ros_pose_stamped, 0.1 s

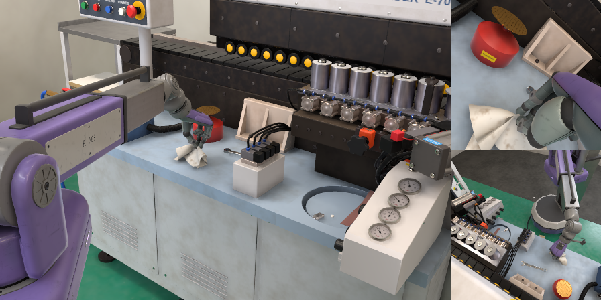R 370 738 85, 3 1 -100, 85 53 3, 0, tips 16 45 119, 23 58 122, 6 54 121, -8 29 64, -17 31 56. Camera 297 -590 669, 11 90 -41, 99 -11 2
pose: {position: {x: 0.3698, y: 0.7382, z: 0.0846}, orientation: {x: 0.483, y: 0.876, z: 0.012, w: 0.008}}
gripper: {position: 0.0000}
thumb: {thumb_x: 0.0163, thumb_y: 0.0449, thumb_z: 0.1191}
index: {index_x: 0.0231, index_y: 0.0575, index_z: 0.1218}
middle: {middle_x: 0.0057, middle_y: 0.0539, middle_z: 0.1214}
ring: {ring_x: -0.0077, ring_y: 0.0291, ring_z: 0.0639}
little: {little_x: -0.0169, little_y: 0.0312, little_z: 0.0563}

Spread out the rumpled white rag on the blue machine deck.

pose: {position: {x: 0.3860, y: 0.7482, z: 0.0725}, orientation: {x: 0.483, y: 0.875, z: 0.014, w: 0.008}}
thumb: {thumb_x: 0.0174, thumb_y: 0.0559, thumb_z: 0.1141}
index: {index_x: 0.0216, index_y: 0.0495, index_z: 0.1199}
middle: {middle_x: 0.0055, middle_y: 0.0485, middle_z: 0.1189}
ring: {ring_x: -0.0080, ring_y: 0.0294, ring_z: 0.0624}
little: {little_x: -0.0159, little_y: 0.0312, little_z: 0.0577}
